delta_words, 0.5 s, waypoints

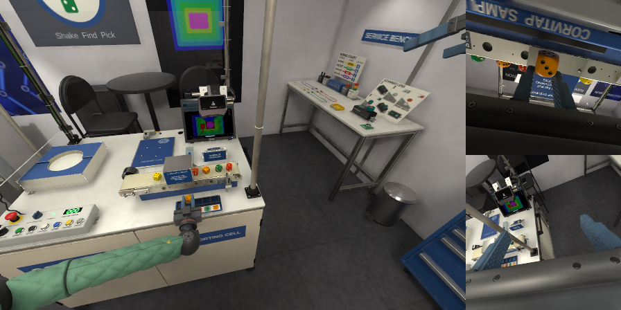R 439 59 457, -22 49 84, 98 14 17, 110. L -207 667 530, -19 1 98, -98 0 -19, 29. Base. Camera 1603, 0 62 79, 100 0 0

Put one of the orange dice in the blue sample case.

R right 0 tipaway 0 L down 6 away 2 tipaway 0 close 28
